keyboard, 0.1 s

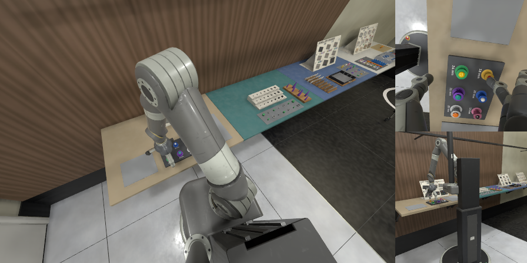R -196 792 367, 0 100 0, -53 0 85, 123, tips 0 -76 177, 30 124 158, 0 70 178, -30 125 157. Base. Camera 871, 0 82 57, 100 0 0

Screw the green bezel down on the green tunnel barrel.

> f1 q9 x14 thumb 0 2 -1 middle 0 -4 0
